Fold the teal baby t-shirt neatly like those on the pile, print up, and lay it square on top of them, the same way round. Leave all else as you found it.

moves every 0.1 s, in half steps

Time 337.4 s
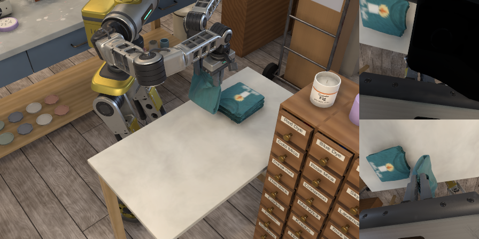C544 R529725536502600508424507435007e473668483 L513726553507600501424506435007e532666620

R549498531505502492500 L551496533507502493500
R553496532505502492500 L551498533507500493500
R553496532505500494500 L553498532507500493500
R553496534505500494500 L553498532505500492500
R555496534507500493500e533494533 L553500536505500494500
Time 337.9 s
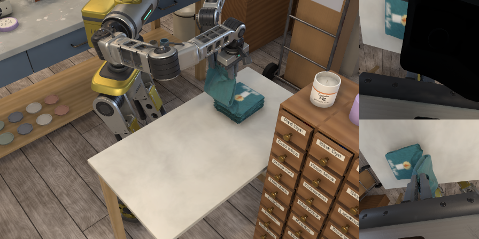C544 R543724545507599513425514436007e483669490 L527725562513599506425514436007e535665629

R557498536507500493500e533496535 L554498538507500495500
R557500536505502492500e534504538 L557494536507500493500
R555498536505502492500e534512538 L559494536505502492500
R551496535505500492500e530508537 L557494536505502494500
R551496535505500494500 L555496534505500494500
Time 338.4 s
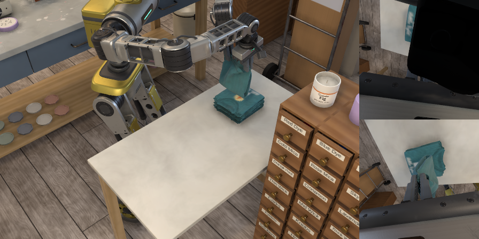C544 R557724554513598517425521437007e493669501 L542724572518598510425521437007e537664638

R553498534505500494500 L555500534505500494500
R553498536505502494500 L553502536505500494500e501494526
R551496535503502494500 L549500535504500496500
R545496531503500494500 L545500531502500496500
R540500526505500494500 L539502528502500496500
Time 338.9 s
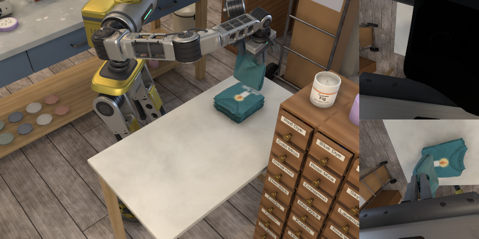C544 R572723564517596521426527438007e500672514 L557724582523596514426526438007e537664645

R534500524 L534504524502500496500
R530496521502500496500 L530502519502500496500
R524498519 L525500515502500496500
R517502512 L517498510
R510502505 L510498505
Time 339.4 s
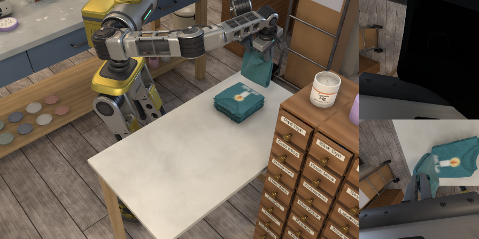C544 R579723569519596523426529439007e504673524 L563725586525596515426529439007e538664648

hold
R500500500500500498500
hold
hold
hold
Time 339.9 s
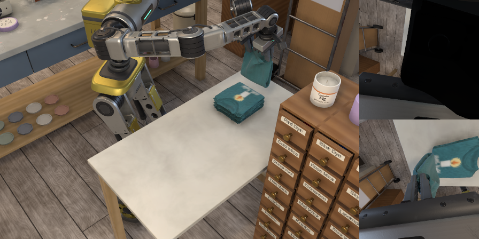C544 R579723569520595523427530439007e504674524 L564724586525596515426529439007e538664649

hold
hold
R502506500502500498500 L502506502502500496500
R502514500504500496500 L504512502505500494500
R502518502507500495500 L504516500507500495500
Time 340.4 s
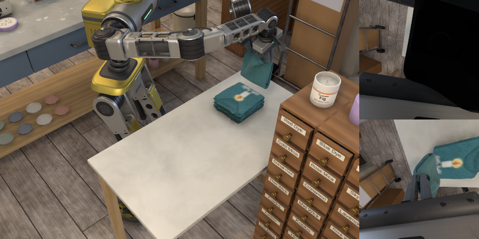C544 R579725569521595525427532439007e504675523 L564726587528595518427532439007e538665648

R504518502507500493500 L502518500507500495500
R504518502505500492500 L500518502505500492500
R502518504505500492500 L500516504505500492500
R500516502507502493500 L502516504507500493500
R500516498507500493500 L502516502507500493500
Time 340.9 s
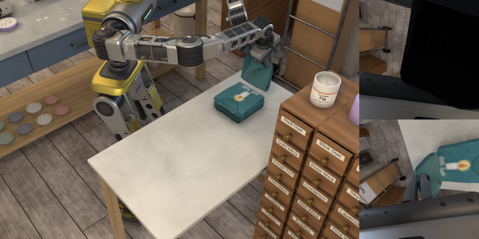C544 R580730570528591530430541442007e502678517 L565731587534591523430541442007e538666645

R502514496505500492500 L500514500507500493500
R500512498505500494500 L498514500505500494500
R496512496505500494500 L496514498505500494500
R495512493505500494500 L492514495
R491512491504500496500 L489512493504500496500
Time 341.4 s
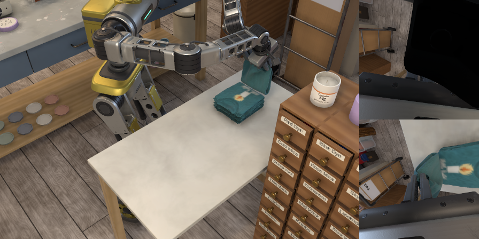C544 R579734569533588534432547444007e500681512 L564735587538588527432547443007e538667642

R489510491504500496500 L487512491505500494500
R489508489505500494500 L487512489505500494500
R487508489505500492500 L487510489505500494500
R483508486505502492500 L485508486505502494500
R482508484507502495500 L483506486505502492500
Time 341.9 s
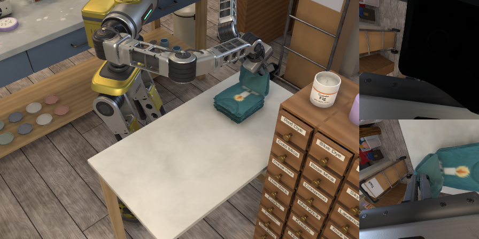C544 R575736565538584537434553447007e496682504 L560738583543585530434553446007e537668636

R480510482507500495500 L480504484507500493500
R478510482505500492500 L478506482507500493500
R476508479505502492500 L478508482505502492500
R476506479507502493500 L478508482505502492500
R478508482507502493500 L478508482507502493500
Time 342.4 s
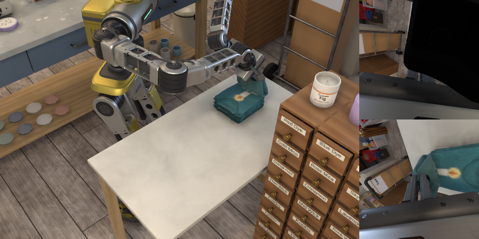C544 R569738560544579542438561451007e489684494 L554739578550580534438561450007e535669627

R480510484507500493500 L480508484507500493500
R479512486507500493500 L482510484507500493500
R482512484505500492500 L484514484507502493500
R480514482505500492500 L484516482505502492500
R480518484507502493500 L482516484505500492500
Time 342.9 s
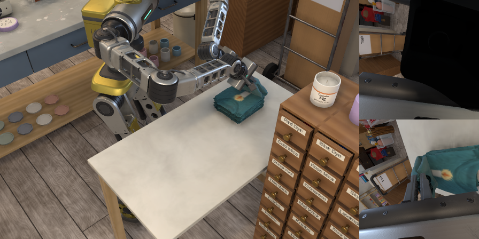C544 R563742555550573546442568454007e481688486 L549743573556574538442568454007e532672617

R479520486507502493500 L481516486507500493500
R481520486507500493500 L481518488507500493500
R483520488507500493500 L481518488505500492500
R485518488507500493500 L485516486505502492500
R487520489505500492500 L487518489507502493500
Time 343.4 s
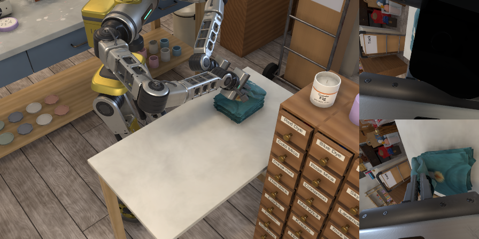C544 R559747552555567549446574459007e474692481 L544747570561568542447574458007e528676609

R489520491505500490500e483510490 L489522491507500493500
R489522491507502491500 L489522491507500491500
R489522489507502493500 L489520491507500491500
R491522491507500493500 L491520491507502493500
R492522495507500493500 L493522493505502492500
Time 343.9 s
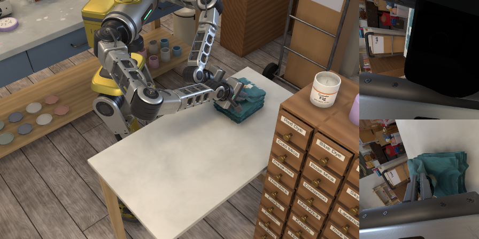C544 R555754549561559553453581464007e469697478 L541754567566559546453581464007e523682601

R492522495507500493500 L495522493505500492500
R494520495505500492500 L493520493507500493500
R494518495505500492500 L492518495507500493500e487530489
R494516497505500492500 L494518497505500494500e494536497
R496516496505502494500 L496516498505502494500e494536497
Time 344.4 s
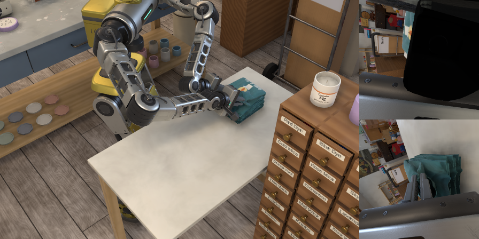C544 R554759548565552556459585468007e465702478 L540759566570552549458585469007e519690597

R496516496505502494500 L496516496505502494500e494540499
R498516498505500492500 L496516498503500494500e494542499
R500516498505500494500 L498514500503500494500e496538504
R500514500505500494500 L498512498505500494500e490536499
R498514500505500494500 L498512498505500494500e490532501
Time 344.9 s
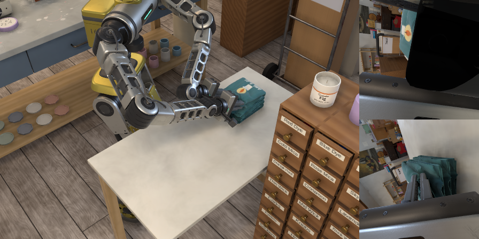C544 R553763548568546558463589472007e464705478 L539763565573546551463589472007e518701597

Le494518499
hold
hold
hold
R498500500497500506500 L498502502498500504500
R496500500493500509506 L496502502493500507506
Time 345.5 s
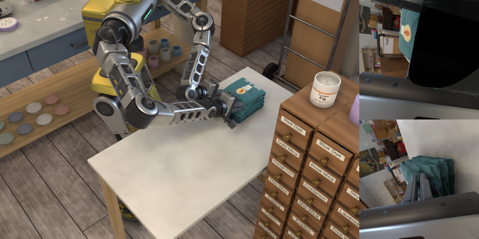C544 R553764548567547557463588472007e464705478 L538764565573547551463588472007e517703598

R496500500 L496500500493500507500
R496504500498500504508 L498498498498500504508
R498504498498500504500 L500500498500500502500
L498504498498500504500
R495508493498500504500 L494504497
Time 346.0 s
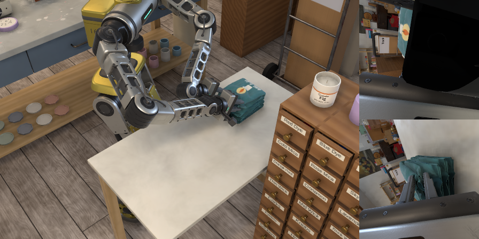C544 R553763548566550556460586470020e464705478 L538763565571551549460586469020e519702599

R491506489 L490504497498500502500
R489506487498500504500 L484502494498500504500
R489506487495500506500 L484502494
R491506485 L484502494498500504500
R492506481496500504500 L482500494498500504500
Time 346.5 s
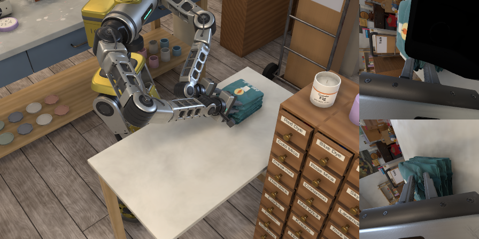C544 R550763546564553555458585468020e463701477 L535764564570553548458585468020e518702598

R492506481495500506500 L482500494498500504500
R490506483 L484500494498500504500
R490504483496500504500 L484502494498500504500
R490504481495500506500e498478496 L484500494498500504500
R492504483495500506500e498480496 L486498495497500506500
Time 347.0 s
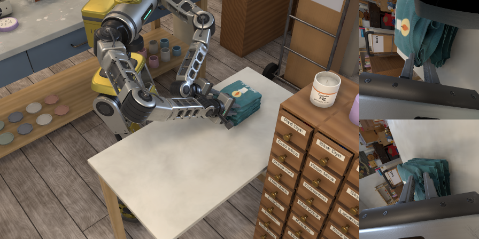C544 R548763541562557554455582466021e463696475 L530764563568557546455582465021e518702598

R493504487495500506505 L488498497497500506504
R495504489 L492498499498500504500
R495504489495500506500 L490500499495500506500
R495504489488498515490 L492500499489498511500
R495500489484498522500 L492496499484498518500
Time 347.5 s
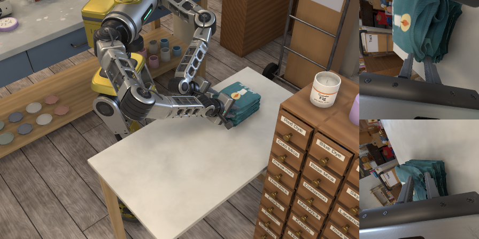C544 R546763539558563551449577462018e463693475 L527763562564564543450577461025e519701599

R497490494481498524508 L492488499482500522500e531468527
R497482494482498522513 L492482499480500522503e531458527
R499476494484498522500e519474508 L492478499482498522500e529468531
R499472494484498522500 L492474497482498520500e525468529
R496468496484496522500 L492470497482500520500e527468535
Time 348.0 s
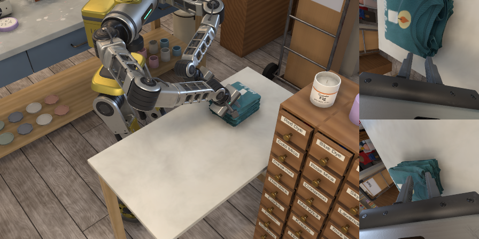C544 R546758537541582540435557449027e468685477 L525758562548582530436557448028e528692608

R494464495484498522503 L492466497484500520503e523470532
R494464497486498521500 L496464500484498518500e522474536
R498464496486498519500 L498464500484498516500
R498466496486498519500 L496466498486500517500
R498468496488498517503 L494466495486500517500
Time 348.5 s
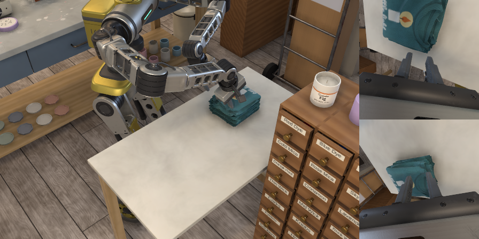C544 R544748535523593528427536441030e474676481 L523748561533593517428536441031e534686617

R496470496490498515500 L496468498488498515500
R498474496491498513500 L498474498491500511505
R500484498 L498486500493500507500
R500494500498500502500 L500496500498500504497
L500500500
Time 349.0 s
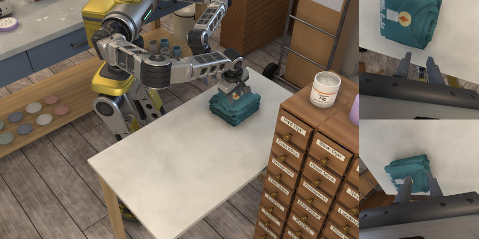C544 R544743535514597522425525438033e477672484 L523742561524597509425524438033e536685623

hold
R500502500
hold
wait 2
R492494497500500502506 L494496501500500500506
R484488494498500502515 L487490505498500502515
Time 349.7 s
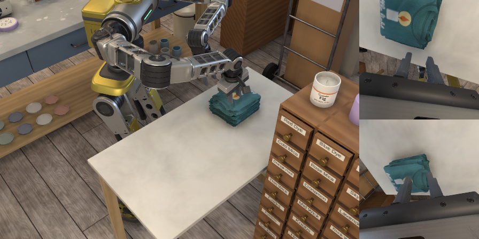C544 R543742534513597522425524438039e477672484 L522742561524597509425524438033e536684623

R479484492498500502500 L483484508
R473482491498500504511 L483482512498500504511
R469480491497500506500 L481480512498500504500
R467478491497500506512 L479478512498498504513
R463476488496500504500 L479476512495500506500
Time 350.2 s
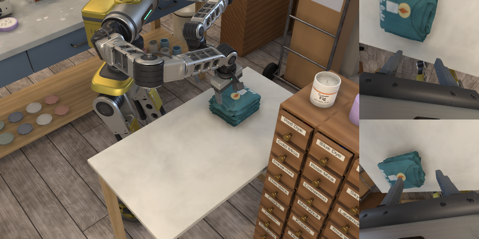C544 R536737532510598519425520438071e472669481 L517737564521598507425521437072e537682625

R459472488496500504513 L477474512495500506512
R457474488495500506500 L477474512498500504500e501474508
R459476486495500506511 L478474514498500504511e501462512
R463476486497500506500 L478476514495500506500e502474516
R467476489497500506509 L478478514495500506509
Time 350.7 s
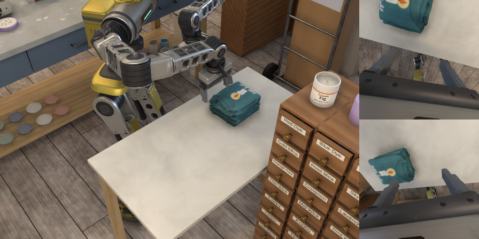C544 R524730528506599516424515437095e463665478 L511730567516599503424514437095e537676629

R469478489495500506500 L479480512498500504500
R469482489496500504506 L483484510498500504506
R473488493498500504500 L487486509498500504500
R480490496e486490499 L489488509
R490494497 L495494506500500502500
